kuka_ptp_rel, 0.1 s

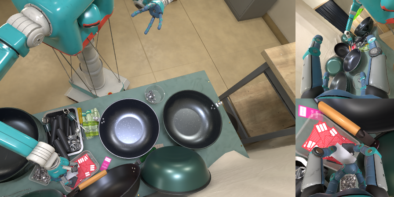R joints -13 86 -9 91 -111 46 -49, 366 -677 90, 37 -21 -90, -55 -84 -3, 56, tips 0 -35 124, 36 0 123, 0 35 124, 17 0 79. L joints 29 25 -7 120 -74 72 -134, 364 71 373, -10 -99 -7, -99 11 -11, 126, tips 0 73 123, 73 0 123, 0 -73 123, -73 0 123. Torso joints 430. Camera 577 -544 987, -5 39 -92, 89 43 13

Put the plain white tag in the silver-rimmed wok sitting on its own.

R: PTP_REL {A1 -0.05, A2 0.13, A3 0.07, A4 0.05, A5 0.25, A6 -0.03, A7 -0.31}
R: GRIP(41.3)
L: PTP_REL {A1 -0.02, A2 -0.09, A3 -0.14, A4 -0.12, A5 -0.11, A6 -0.03, A7 -0.14}
L: SET_thumb({thumb_x 0.0, thumb_y -2.0, thumb_z 0.0})
L: SET_index({index_x -2.0, index_y 0.0, index_z 0.0})
L: SET_middle({middle_x 0.0, middle_y 2.0, middle_z 0.0})
L: SET_ring({ring_x 2.0, ring_y 0.0, ring_z 0.0})
